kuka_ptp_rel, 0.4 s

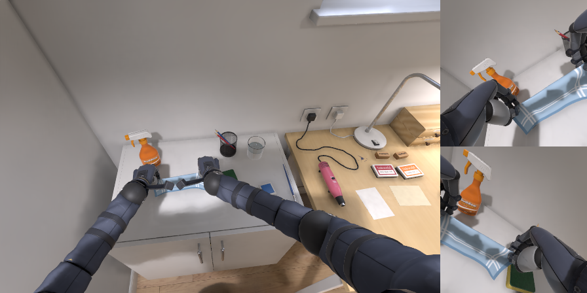R joints 32 6 -63 59 -15 -41 73, 604 6 879, 22 9 -97, 97 6 23, 0, tips 17 45 122, 21 57 125, 4 54 124, -12 51 122, -27 53 109. L joints 15 18 -31 74 -6 -35 46, 595 186 879, 22 -7 -97, -97 -6 -22, 0, tips 17 -45 122, 22 -58 126, 4 -55 124, -12 -51 122, -27 -53 109. Torso joints 922. Camera 127 -9 1628, 63 -7 -77, -11 -99 0

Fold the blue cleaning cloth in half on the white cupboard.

R: PTP_REL {A1 0.96, A2 -0.19, A3 0.67, A4 -1.11, A5 -0.37, A6 1.41, A7 0.06}
R: GRIP(0.3)
L: PTP_REL {A1 1.09, A2 -0.65, A3 0.41, A4 -0.83, A5 -0.88, A6 0.73, A7 -0.01}
